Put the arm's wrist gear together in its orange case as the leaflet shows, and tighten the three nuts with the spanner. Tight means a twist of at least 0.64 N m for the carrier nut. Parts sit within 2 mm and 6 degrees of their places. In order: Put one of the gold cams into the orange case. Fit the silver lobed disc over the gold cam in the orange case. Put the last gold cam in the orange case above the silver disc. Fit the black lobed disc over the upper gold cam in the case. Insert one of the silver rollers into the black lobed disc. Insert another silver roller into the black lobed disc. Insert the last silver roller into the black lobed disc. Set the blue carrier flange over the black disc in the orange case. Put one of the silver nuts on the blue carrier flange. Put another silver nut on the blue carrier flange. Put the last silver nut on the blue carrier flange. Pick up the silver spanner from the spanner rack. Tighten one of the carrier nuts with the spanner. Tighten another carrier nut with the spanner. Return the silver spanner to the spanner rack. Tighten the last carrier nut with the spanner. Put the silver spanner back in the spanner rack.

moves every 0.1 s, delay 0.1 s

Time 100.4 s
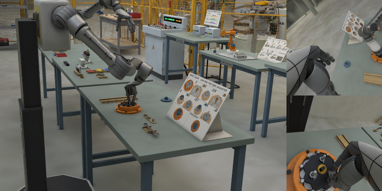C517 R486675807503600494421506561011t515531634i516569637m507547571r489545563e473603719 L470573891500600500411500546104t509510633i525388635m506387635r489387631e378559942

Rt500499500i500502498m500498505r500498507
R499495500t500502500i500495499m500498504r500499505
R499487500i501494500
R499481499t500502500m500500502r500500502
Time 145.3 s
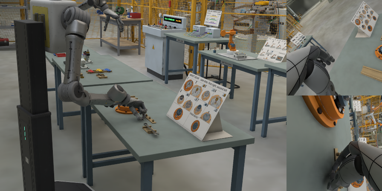C517 R506688756554577466554500584000t518538622i519560624m507547574r489544565e414628685 L450573895500600500402500522104t509510633i525388635m506387635r489387631e349559921

Rt500499500i500501500
hold
Rt500499500i500502500
Rt500499500
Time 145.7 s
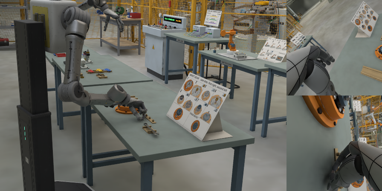C517 R506688756554577466554500584001t517537623i519561624m507547574r489544565e414628685 L450573895500600500402500522104t509510633i525388635m506387635r489387631e349559921

Rt500497500i500505501
Rt499494500i499510501m500500502r500500502
Rt499493500i499514501m500499503r500499504
R500500499t499495500i498514500m500500505r500499505
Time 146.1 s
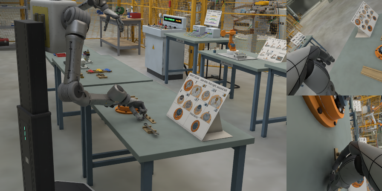C517 R506688756554577466554500584008t517533623i519566623m507547575r489544566e414628685 L450573895500600500402500522104t509510633i525388635m506387635r489387631e349559921

Rt500498500m500500504
Ri499506500m500501503r500500502
Ri500498500r500500501
Rt500501499i499500500m500500501r500500501
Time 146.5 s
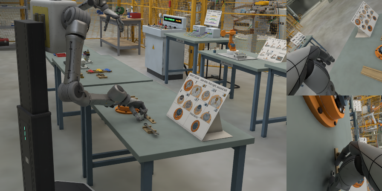C517 R506688756553577466554500584016t516530623i517577623m507547579r489543571e414628685 L450573895500600500402500522104t509510633i525388635m506387635r489387631e349559921

Rt500504499i500496499m500500499r500500499
Rt500505499i500496499m500500496r500500497
Rt500499500i500499500m500500501r500500501
Ri500498501r500500502
hold
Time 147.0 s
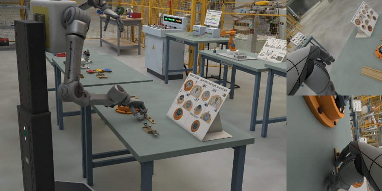C517 R506688755553577466554500584012t517532622i517574623m507547578r489543570e414628685 L450573895500600500402500522104t509510633i525388635m506387635r489387631e349559921

hold
Ri500498500
R499498499
R499491499i500499500
R500484499501500500500
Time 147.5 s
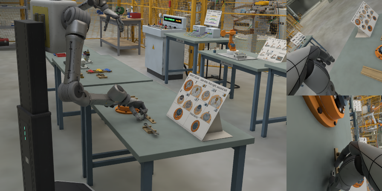C517 R506687755553577466554500584013t516530622i518572624m507547580r489543572e414628685 L450573895500600500402500522104t509510633i525388635m506387635r489387631e349559921

R501482499503500503500
R501483498505500507500
R501487498507500511500
R502491498508500514500
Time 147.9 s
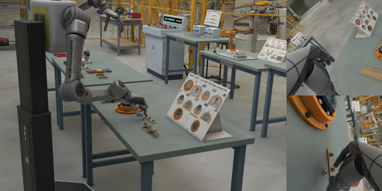C517 R506680755548583470554499584013t516530622i518572624m507547580r489543572e420625679 L450573895500600500402500522104t509510633i525388635m506387635r489387631e349559921

R502493498509500515500
R501493498509500515500
R501494498509500514500
R501494498510500514500
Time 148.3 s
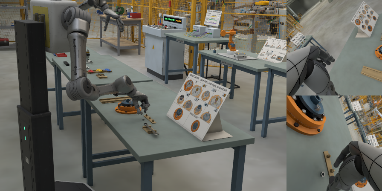C517 R506678755529594481554500584013t516530622i518572624m507547580r489543572e430619671 L451573895500600500402500522104t509510633i525388635m506387635r489387631e349559921

R502493498510500515500
R502493499509500515500
R501494500508500513500
R500495499507500511500
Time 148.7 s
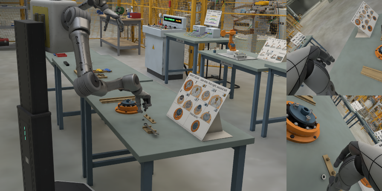C517 R506676756508600495554500584013t516530622i518572624m507547580r489543572e441611665 L451573895500600501402500522104t509510633i525388635m506387635r489387631e349559921

R500496499505500507500
hold
hold
hold
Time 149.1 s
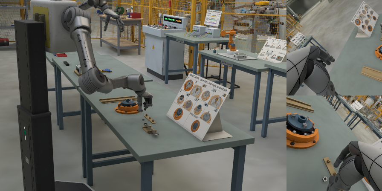C517 R506675756500600500554500584013t516530622i518572624m507547580r489543572e444608663 L451573895500600501402500522104t509510633i525388635m506387635r489387631e349559921

R499500500500491500500i500499500
R499500500500481500500t500503500i501496499m500500498r500500498
R500499499500474500500t500501500i500499500m499500500r500500499
R500498499500470500500t500502500i500498499
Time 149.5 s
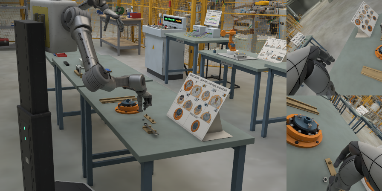C517 R505675756500600500537500593011t516531622i518570623m507547579r489544571e457598660 L450573895500600501402500522104t509510633i525388635m506387635r489387631e349559921

R500498499500469500500t500500501i500501500m500500501r500500501
R500498498500469500500
R500498497500469501500e550460517
R500497498500469501500
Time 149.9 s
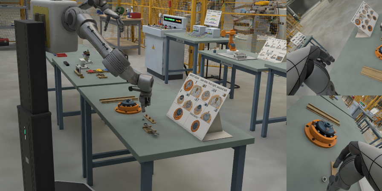C517 R506675756501600500492500600011t516531623i518570623m507547580r489544571e479579663 L451573895500600501402500522104t509510633i525388635m506387635r489387631e349559921

R499497499500469501500t500500499
R499497499500469501500
R499497500500469501500
R498498500499468501500
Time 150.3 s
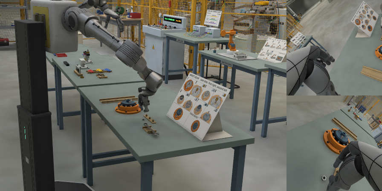C517 R506675755501600501449500586011t517531622i518570623m507547580r489544571e489576671 L451573895500600501402500522104t509510633i525388635m506387635r489387631e349559921

R498499500499469501500
R499499500499471501500
R500500500499478500500
R499502500499486500500
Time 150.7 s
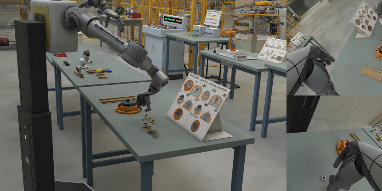C517 R506674755500600501418500557011t517531622i518570623m507547580r489544571e494579679 L451573895500600501402500522104t509510633i525388635m506387635r489387631e349559921

hold
R499500499500498500500
hold
hold
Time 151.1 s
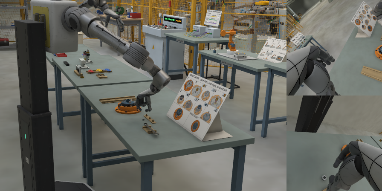C517 R506675755500600500413500549011t517531622i518570623m507547580r489544571e494580680 L451573895500600501402500522104t509510633i525388635m506387635r489387631e349559921

R499508500499500500500
R499517499
R499522499
R499523499
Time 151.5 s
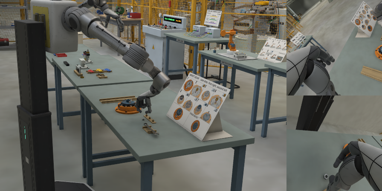C517 R506680755500600500413500549011t517531622i518570623m507547580r489544571e494584683 L451573895500600501402500522104t509510633i525388635m506387635r489387631e349559921

R499521500
R499516500
R499508500
hold
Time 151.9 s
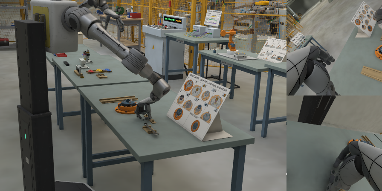C517 R506689755500600500413500549011t517531622i518570623m507547580r489544571e492589685 L451573895500600501402500522104t509510633i525388635m506387635r489387631e349559921

Ri499500501
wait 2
R500501500
R500502500
Ri499501501
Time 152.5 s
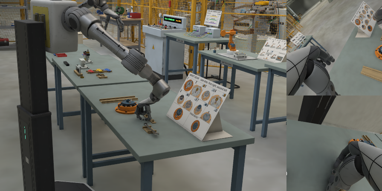C517 R506689755500600500413500549011t517531622i518570623m507547580r489544571e492589685 L450573895500600501402500522104t509510633i525388635m506387635r489387631e349559921

R500502499i499501502
Ri499502502
hold
Rt500501501i500500502
R499500500t500504500i500497501
R499499500500501500500i500496501
R500499500t501505500i500495500
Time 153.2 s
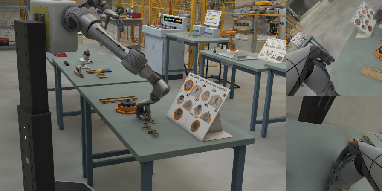C517 R506689755500600500413500549008t517533622i518568624m507547580r489544571e492589685 L450573895500600500402500522104t509510633i525388635m506387635r489387631e349559921

Rt501505500i501495500
Ri501495500
Rt501505500i501495500
Rt500502499i500499499
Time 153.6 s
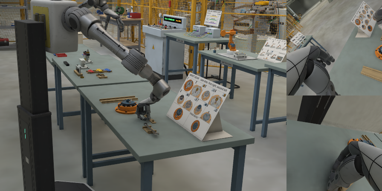C517 R506688755500600500413500550001t518538622i519563624m507547580r489544571e492589685 L451573895500600501402500522104t509510633i525388635m506387635r489387631e349559921

Rt500505498i500496498m500500498r500500498
Rm500500497r500500497
Rt501505499i501495498m500500496r500500497
Rt500505499m500500496r500500497
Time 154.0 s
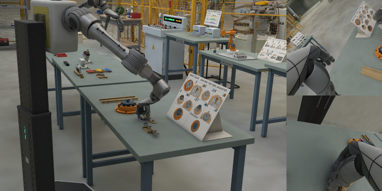C517 R506688755500600500413500550000t518539622i519563623m507547578r489544569e492589685 L451573895500600501402500522104t509510633i525388635m506387635r489387631e349559921

Rt500505499r500501497
R499498500m500500497
R499490500
R499480500
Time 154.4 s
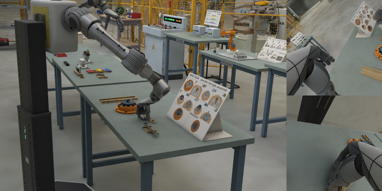C517 R506688755500600500413500550000t518539622i519562623m507547574r489544566e493588685 L451573895500600501402500522104t509510633i525388635m506387635r489387631e349559921

R498471503499500500500t500505498i500495498r500500499
R496467508498499501500t501506498i501494498m500501499r500501498
R492468518498498502500t501507497i501493497m500501498
R488472528497497503500t501508497i502492497m500501497r500501498e514495518
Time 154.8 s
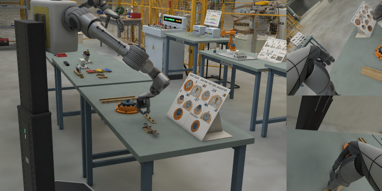C517 R505675758499600498413501549000t518540622i519562624m507547573r489545564e495581683 L451573894500600501402500522104t509510633i525388635m506387635r489387631e349559921

R487478536496497504500t501509497i501491496r500501498
R486484539496498504500t501509497m500500497r500501497
R484488541497498503500
R483490541497497503500
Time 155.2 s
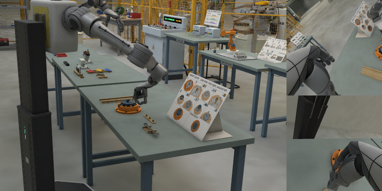C517 R500667773495600492411499546000t518540622i519562624m507548569r489546561e501584695 L451573895500600501402500522104t509510633i525388635m506387635r489387631e349559921

R483493542497497503500
R483495542497497502500
R483498542496497502500
R484500541497498502500
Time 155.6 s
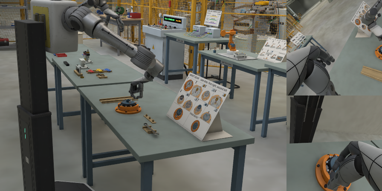C517 R492665791491599487409497542000t518540622i519562624m507548568r489547561e504590713 L451573895500600501402500522104t509510633i525388635m506387635r489387631e349559921

R485503536497498502500
R488505530
R492508518499499501500
R496510506
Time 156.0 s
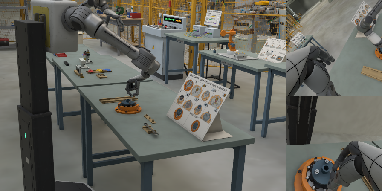C517 R487667806489598482408497539000t518540622i519562624m507548568r489547561e503594727 L451573895500600501402500522104t509510633i525388635m506387635r489387631e349559921

hold
R500502498
R500500498501500499500
hold
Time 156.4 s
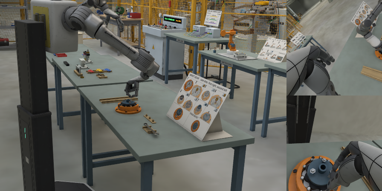C517 R487669807488598482408496539000t518540622i519562624m507548568r489547561e502595728 L450573895500600501402500522104t509510633i525388635m506387635r489387631e349559921

hold
R500500500496500503500
R500501501493500505500
R500504501495500503500e501499516
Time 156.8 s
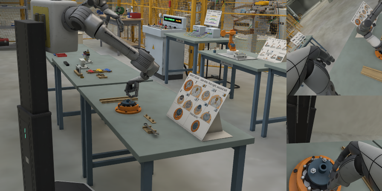C517 R486669807486597479408495539000t518540622i519562624m507548568r489547561e502595731 L450573895500600501402500522104t509510633i525388635m506387635r489387631e349559921

R500506500
R499507498
R499506498t501509497m500501499
R499504499t501509497
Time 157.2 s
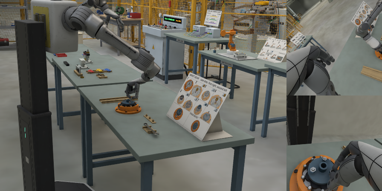C517 R487672807485596476408495539000t518540622i519562624m507548568r489547561e502596733 L450573895500600500402500522104t509510633i525388635m506387635r489387631e349559921

Rt501509496
Rt500508497
Rt501509496
Rt500507498i501493497
Rt500502499i500498499
Rt500499500i500501500
hold
Rt500499500i500502500
Rt500498500
Rt499496500i499504500
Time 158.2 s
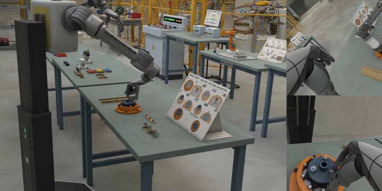C517 R487673807485596476408495539001t518539622i519564624m507549567r489547561e502596733 L450573895500600500402500522104t509510633i525388635m506387635r489387631e349559921

Rt499493500i499506500m500499504r500499503
Rm500498507r500498506
Rm500499509r500497507
R499498499t500499500m500499508r500498507
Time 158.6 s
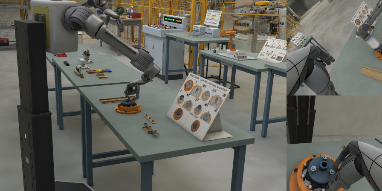C517 R486673807485596476408495539010t517532622i518569624m507547574r489544566e502596733 L450573895500600500402500522104t509510633i525388635m506387635r489387631e349559921

R499493499
R500488499m500500502r500500503
R500485499m500500502
R499485499
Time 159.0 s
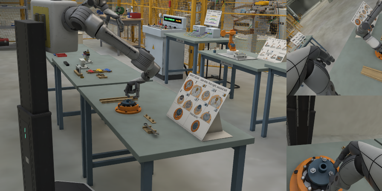C517 R486669807485596476408495539010t517532622i518570624m507547579r489543571e503594732 L450573895500600500402500522104t509510633i525388635m506387635r489387631e349559921

R500490498
hold
hold
hold
Rt500499501i500501502m499500501
